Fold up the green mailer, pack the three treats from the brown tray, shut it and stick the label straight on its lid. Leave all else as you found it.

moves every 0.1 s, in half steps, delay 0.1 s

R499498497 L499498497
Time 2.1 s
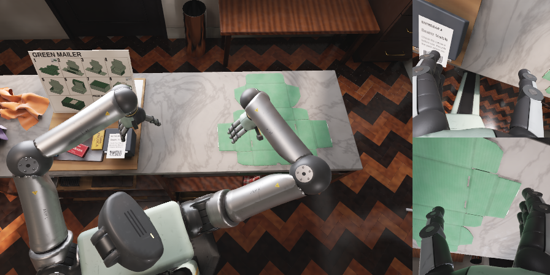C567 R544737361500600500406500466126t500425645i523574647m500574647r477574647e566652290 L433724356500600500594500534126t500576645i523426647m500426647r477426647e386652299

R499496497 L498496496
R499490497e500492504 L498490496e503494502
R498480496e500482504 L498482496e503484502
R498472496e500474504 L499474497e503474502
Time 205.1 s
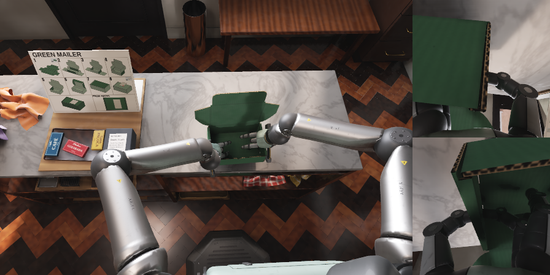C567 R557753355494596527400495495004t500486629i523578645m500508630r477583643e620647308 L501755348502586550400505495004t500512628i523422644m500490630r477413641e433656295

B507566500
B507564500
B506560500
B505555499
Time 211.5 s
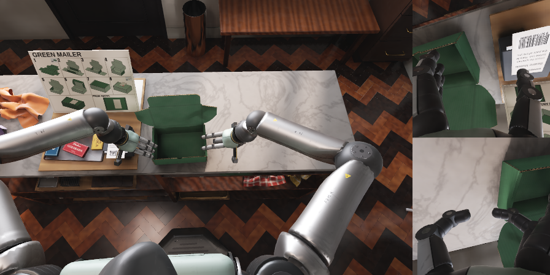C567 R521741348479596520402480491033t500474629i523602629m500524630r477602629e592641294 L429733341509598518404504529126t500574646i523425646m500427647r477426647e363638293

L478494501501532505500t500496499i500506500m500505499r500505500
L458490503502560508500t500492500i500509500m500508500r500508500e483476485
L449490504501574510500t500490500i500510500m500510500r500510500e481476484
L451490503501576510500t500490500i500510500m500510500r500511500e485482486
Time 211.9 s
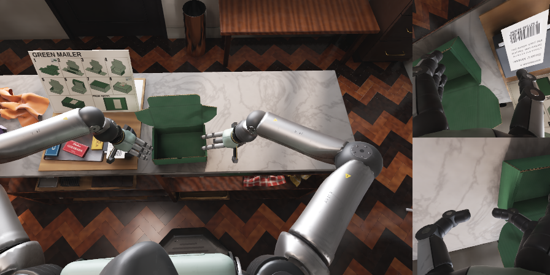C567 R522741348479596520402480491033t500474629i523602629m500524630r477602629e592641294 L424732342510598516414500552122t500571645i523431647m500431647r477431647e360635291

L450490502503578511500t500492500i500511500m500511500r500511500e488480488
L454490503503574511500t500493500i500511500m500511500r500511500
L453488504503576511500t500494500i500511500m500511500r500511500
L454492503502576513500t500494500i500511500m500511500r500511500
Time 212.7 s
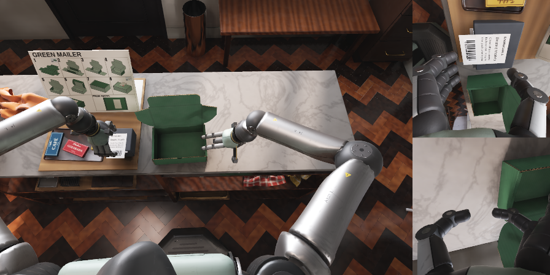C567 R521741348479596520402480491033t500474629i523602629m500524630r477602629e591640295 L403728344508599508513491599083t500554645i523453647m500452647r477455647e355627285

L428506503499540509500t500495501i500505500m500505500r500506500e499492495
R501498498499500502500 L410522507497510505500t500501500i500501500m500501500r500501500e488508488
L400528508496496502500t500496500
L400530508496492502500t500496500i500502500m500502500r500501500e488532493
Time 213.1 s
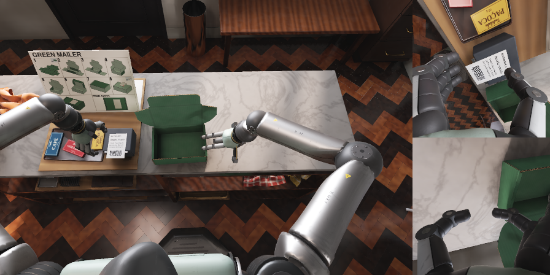C567 R522741348478596520402480491033t500474629i523602629m500524630r477602629e592641294 L388730346504600505545493589076t500550646i523456647m500456647r477458647e353625282

L398532507495490504500t500486499i500507499m500507499r500506499e494534499
L400530508495492504500t500498500i500500499m500500499r500499500e501528505
L399528509495492504500t500499500i500498500m500498500e504534509
L406526509497492505500
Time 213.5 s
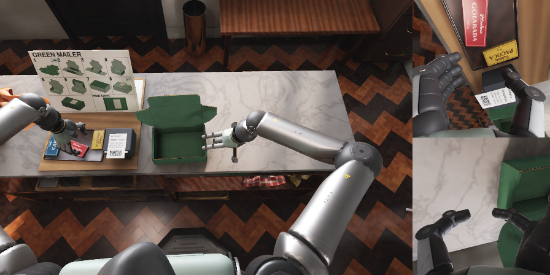C567 R521741348478596519403479491033t500474629i523602629m500524630r477602629e592641294 L365737348502600502539498592064t500542645i523460646m500460646r477460646e351631281

L442518503498496503500
L483502501
hold
R502500497 L502496497
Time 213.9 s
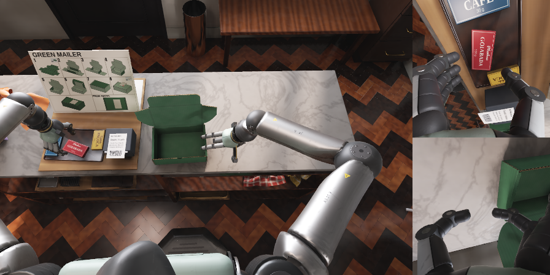C567 R521741349478596519403479492033t500474629i523602629m500524630r477602629e592641294 L352741349500600500536500593070t500544645i523456647m500456647r477457647e352635282

hold
hold
L500528500
L499556502
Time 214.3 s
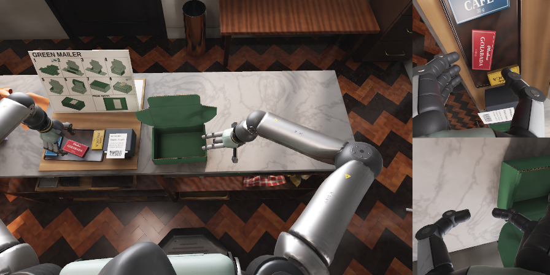C567 R521741348478596519403479492033t500474629i523602629m500524630r477602629e592641294 L352741349500600500536500593070t500544645i523456647m500456647r477457647e352635282

L499566502
R501498498 L501562503
L500546500
L501532498
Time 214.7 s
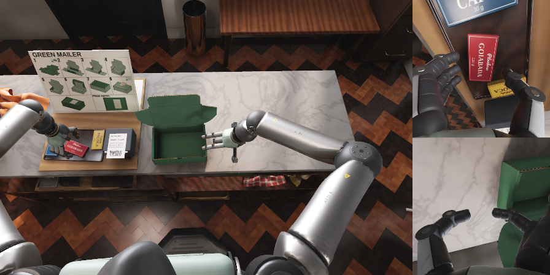C567 R521741349478596519403479491033t500474629i523602629m500524630r477602629e592641294 L351754350500600499536501593070t500545645i523456647m500456647r477457647e355643286

L499526497
L500524496
L500514496
hold
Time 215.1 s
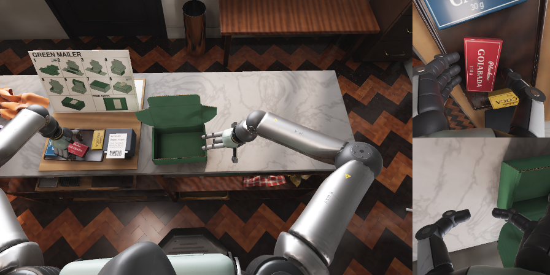C567 R521741348478596519403479491033t500474629i523602629m500524630r477602629e592641294 L351761350500600500536500593070t500545645i523456647m500456647r477457647e357648287

hold
Lt500499500i500502500m500502500r500502500
Lt500495500i500505500m500505500r500505500
Lt500492500i500509500m500509500r500508500
Lt500489500i500511500m500511500r500511500
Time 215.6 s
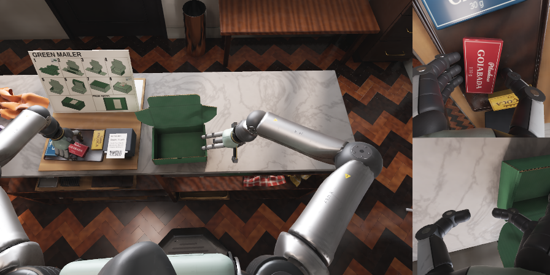C567 R521741348478596519403479492033t500474629i523602629m500524630r477602629e592641294 L351762350500600500536501593066t500543645i523459647m500459647r477461647e358648287

Lt500488500i500512500m500512500r500512500
Lt500488500i500511500m500511500r500506500
Lt500495499i500501500m500500499r500501500
Lt500487496i500504498m500503498r500505498
Lt500478493i500508497m500508497r500509497
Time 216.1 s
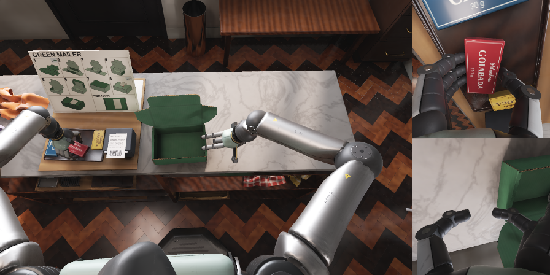C567 R521741348478596519403479491033t500474629i523602629m500524630r477602629e592641294 L351762350500600500536500593051t500536646i523467647m500467647r477467647e357648287

Li500510497m500510498r500511497
Lt500478494i500514498m500513498r500514498
hold
L501492498
L501476498r500514497
L501456498
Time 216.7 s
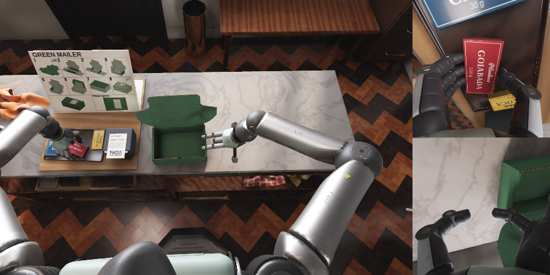C567 R521741348478596519403479491033t500474629i523602629m500524630r477602629e592641294 L351761350500600500536500593049t500534645i523466647m500467646r477467647e357647287

L500430500
L501408498
L501400494
L502406492
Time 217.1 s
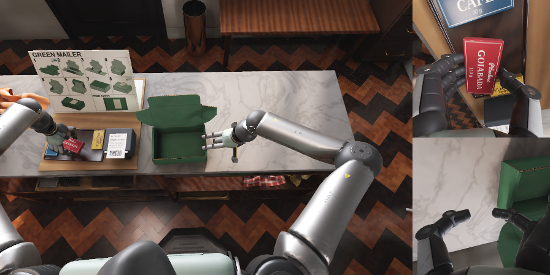C567 R521741348478596519403479492033t500474629i523602629m500524630r477602629e592641294 L351748351500600500536500593049t500534645i523467647m500467646r477467647e353640284

L501442494
hold
hold
hold
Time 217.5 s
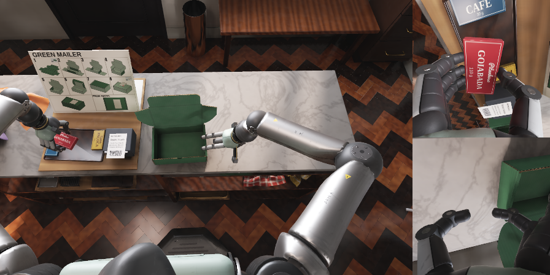C567 R521741348478596519403479492033t500474629i523602629m500524630r477602629e592641294 L351736350500600500536500593049t500534645i523467647m500467646r477468647e351633281

L552498494500494500500
L602498489500490500500
L623498485500488500500e515496518
L624496483500488500500
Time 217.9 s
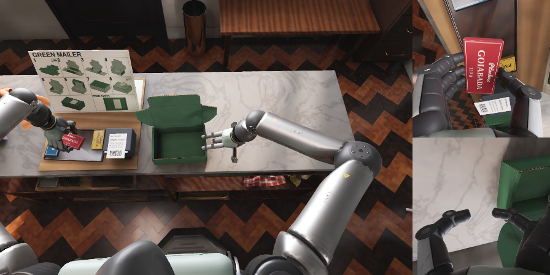C567 R521741348478596519402479491033t500474629i523602629m500524630r477602629e592641294 L361736349500600500533500595049t500534645i523467647m500467646r477468647e351633282

L620494483500488500500
L617494484500488500500
L615494483500488500500
L615498483500488500500
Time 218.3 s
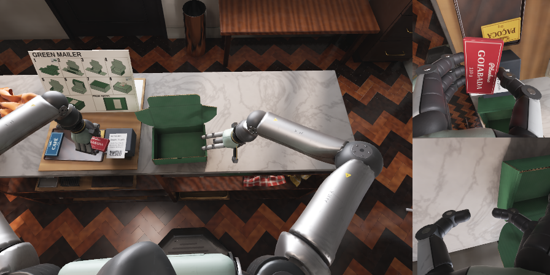C567 R521742348478596519403479492033t500474629i523602629m500524630r477602629e591640294 L388735346499600500523500597049t500534645i523467647m500467646r477468647e356633287

L617496484499488497500e548502540
L620494483499488497500e556500543
L615494483500488500500e565504544
L616494486500488500500e577492546
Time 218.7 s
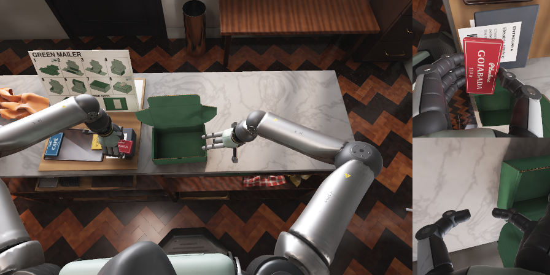C567 R521741348478596519403479491033t500474629i523602629m500524630r477602629e592641294 L417735342500600500513500599049t500534645i523467647m500467646r477468647e370634297

L605498500500490500500e583490545
L600500516501490498500e587502541
L593502523499490497500e586510535
L591502527500490500500
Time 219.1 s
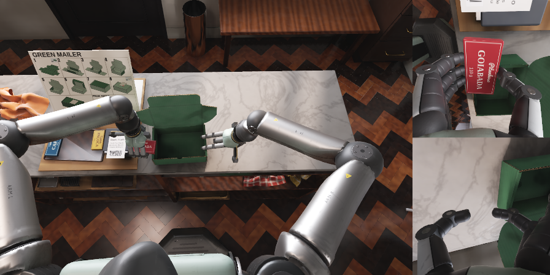C567 R521741348478596519403479491033t500474629i523602629m500524630r477602629e592641294 L438735343500600500506500600049t500534645i523467647m500467646r477468647e383633304

L591500527502490501500
L596502523500490500500
L595498524501490498500e601504514
L584510523501490498500e600502509
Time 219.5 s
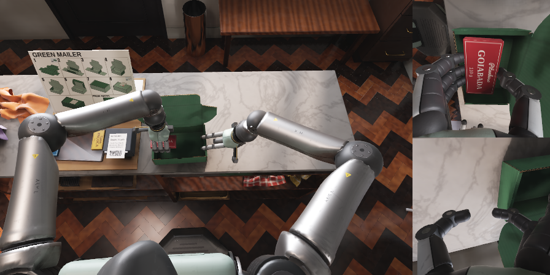C567 R521742348478596519403479492033t500474629i523602629m500524630r477602629e591640294 L459736349499600499498501600049t500534645i523467647m500467646r477468647e403636310

L549546515e574530505
L514584508
L494606506
L490602508
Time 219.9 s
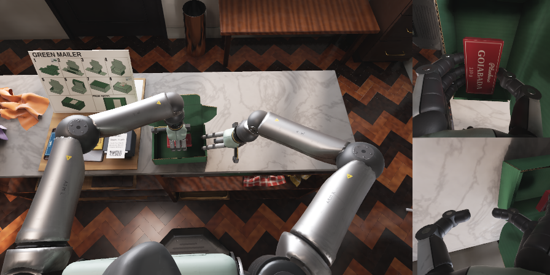C567 R522741348478596519403479492033t500474629i523602629m500524630r477602629e592641294 L471746353500600499494501600049t500534645i523467647m500467646r477468647e419642311

L494570506
L498536499
L499518495
L497518493502500501500t500484496i500510498m500509499r500511498
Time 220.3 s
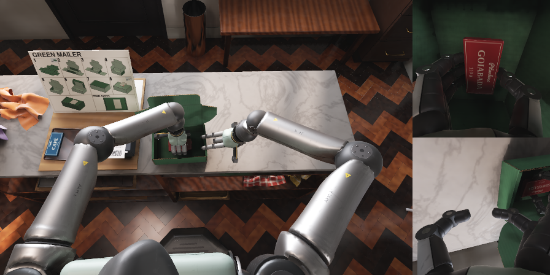C567 R521741349478596519403479492033t500474629i523602629m500524630r477602629e592641294 L470763355500600499494501600049t500534645i523467647m500467646r477468647e425653309

Lt500495499i500503499m500503499r500504499
Lt500501500i500499500m500499500r500499500
L497498498
Li500499500m500499500r500499500
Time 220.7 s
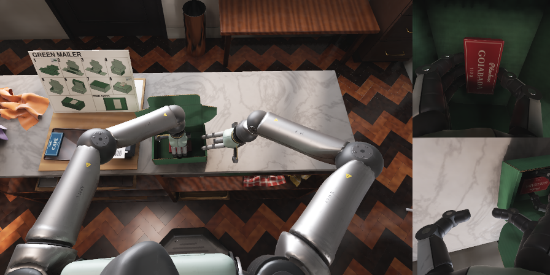C567 R522741348478596519403479492033t500474629i523602629m500524630r477602629e592641294 L470765355500600500494500600051t500536645i523466647m500466646r477467647e426655309

Lt500500499i500499500m500499500r500499500
Lt500502500i500497500m500497500r500497500
Lt500507500i500494500m500493500r500493500
Lt500510500i500493500m500492500r500492500
Lt500507500m500494500
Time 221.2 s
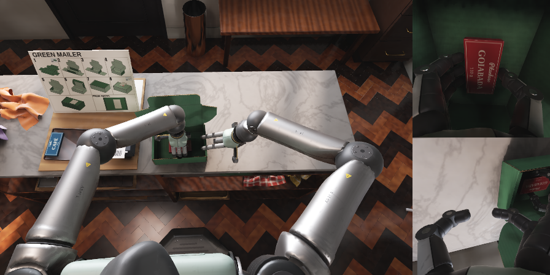C567 R522741348478596519403479491033t500474629i523602629m500524630r477602629e592641294 L470765355500600500494500600057t500538645i523463647m500463646r477464647e425655309

Lt500503500
hold
L499492497
L500460496
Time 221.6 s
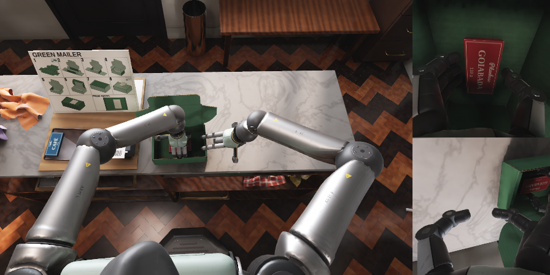C567 R522741348478596519403479492033t500474629i523602629m500524630r477602629e592641294 L470765354500600500494500600069t500544645i523458647m500458646r477458647e425655309

L501426494
L501412491
L500410488
L500410488
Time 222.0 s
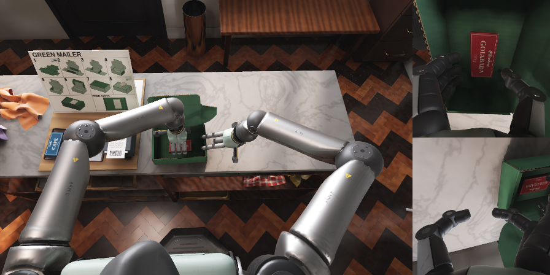C567 R521741348478596519403479491033t500474629i523602629m500524630r477602629e592641294 L471750354500600500494500600069t500544645i523458647m500458646r477458647e421646310

L501414491
L499448495
hold
hold
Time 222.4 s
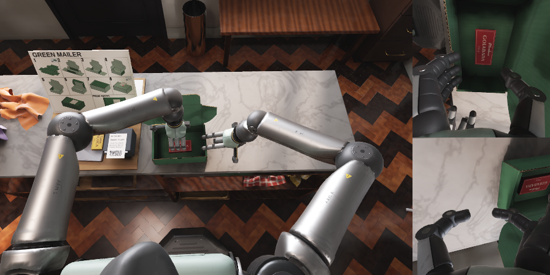C567 R522741348478596519403479491033t500474629i523602629m500524630r477602629e592641294 L471736352500600500494500600069t500544645i523458647m500458646r477458647e417636311

hold
L498498496
hold
L476498490500496500500
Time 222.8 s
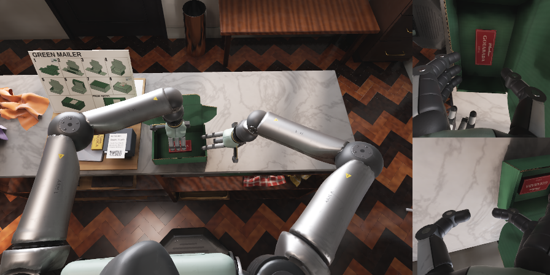C567 R522741348478596519403479491033t500474629i523602629m500524630r477602629e592641294 L471736352500600500494500600069t500544645i523458647m500458646r477458647e417636311

L435498480500490500500
L406496474501486498500
L400494473501486498500
L405494471500486500500
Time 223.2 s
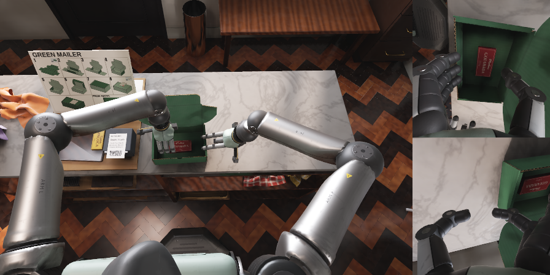C567 R522741348478596519403479492033t500474629i523602629m500524630r477602629e592641294 L457736349500600500486500599069t500544645i523458647m500458646r477458647e403636310

L405494468499486502500
L406494470500486500500
L406496470498486499500e420492466
L398498479498480499500
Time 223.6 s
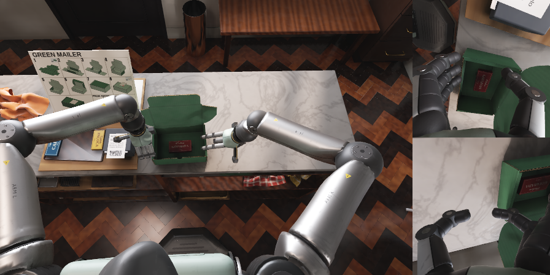C567 R522741348478596519403479492033t500474629i523602629m500524630r477602629e592641294 L436735343500600501475499597069t500544645i523458647m500458646r477458647e383635304

L395500500500470500500
L390502513499464502500
L389500515499462502500
L389500518500460500500
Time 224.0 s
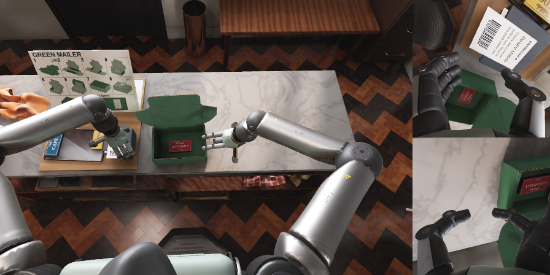C567 R521741348478596519403479491033t500474629i523602629m500524630r477602629e592641294 L413735343500600500454500589069t500544645i523458647m500458646r477458647e367634296

L392500517500462500500e464500471
L389500515500462500500
L390500516502462501500
L394504513502462501500t500501500i500498500m500498500r500498500
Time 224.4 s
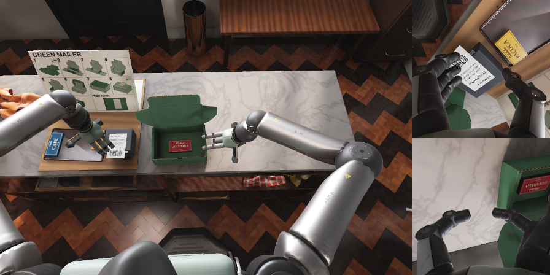C567 R521741348478596519403479491033t500474629i523602629m500524630r477602629e592641294 L388735347500600500430500571069t500544645i523458647m500458646r477458647e357635288

L402504511500464500500
L406506509500466500500
L405506506501466503500t500501500
L401506506501466503500
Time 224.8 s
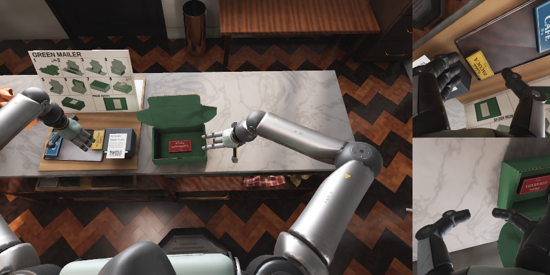C567 R521741348478596519403479492033t500474629i523602629m500524630r477602629e592641294 L366737350501600500413501549071t500545645i523456647m500456646r477456647e353637283

L401506510502466501500e507508509
L398506514500466500500
L400506515500466500500
L408508513502468501500
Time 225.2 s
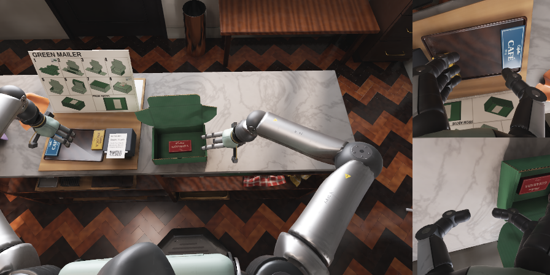C567 R521741348478596519403479492033t500474629i523602629m500524630r477602629e592641294 L341739354501600500402501522071t500545645i523456647m500456646r477456647e355641286

L416508508501470503500e557534548
L427508505501474503500e572544555
L453500504501484503500e560538540
L485494502e529520517
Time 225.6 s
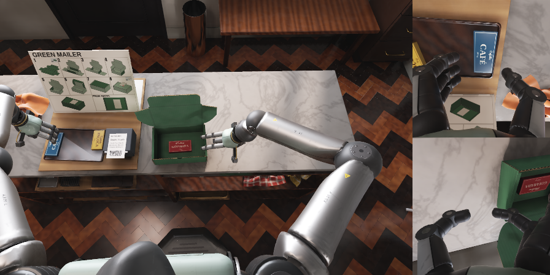C567 R521741348478596519403479491033t500474629i523602629m500524630r477602629e592641294 L326741356500600499400500504071t500545645i523456647m500456646r477456647e364646293

L499494497502498501500e510508506
hold
hold
hold
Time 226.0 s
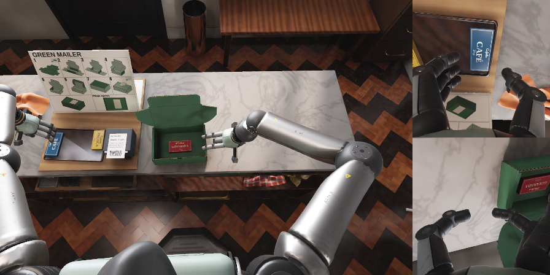C567 R521741348478596519403479492033t500474629i523602629m500524630r477602629e592640294 L325741356500600500400500503071t500545645i523456647m500456646r477456647e367648295

hold
L504498493
L508496491
hold
hold
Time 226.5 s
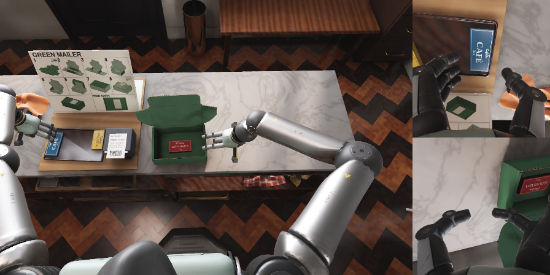C567 R521741349478596519403479492033t500474629i523602629m500524630r477602629e592641294 L325741356500600500400500503071t500545645i523456647m500456646r477456647e366648294

hold
hold
L506526494501500503500
L507556492501500505500
